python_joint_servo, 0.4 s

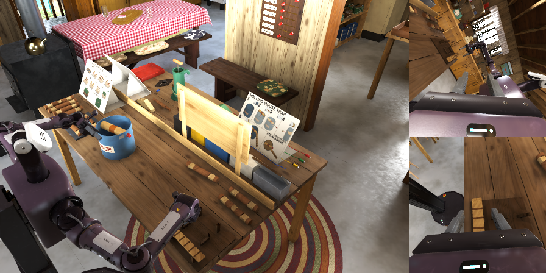R joints 100 79 -101 100 -71 39 -153, 444 -292 156, 0 65 -76, 100 0 0, 64. L joints 80 99 -92 106 -2 82 -42, 402 287 314, 1 -100 0, -48 -1 88, 45. Torso joints 744. Base. Camera -38 -1055 1339, 52 58 -63, 74 -68 -1
right.servo_j([1.748, 1.378, -1.771, 1.744, -1.238, 0.680, -2.667])
right.gripper.move(0.064)
left.servo_j([1.404, 1.721, -1.605, 1.858, -0.029, 1.424, -0.727])
left.gripper.move(0.045)
torso.move(0.744)
base.move(0.000, 0.000, 0.000)

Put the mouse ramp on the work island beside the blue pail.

right.servo_j([1.665, 1.331, -1.806, 1.797, -1.171, 0.453, -2.626])
left.servo_j([1.403, 1.722, -1.604, 1.859, -0.029, 1.423, -0.727])
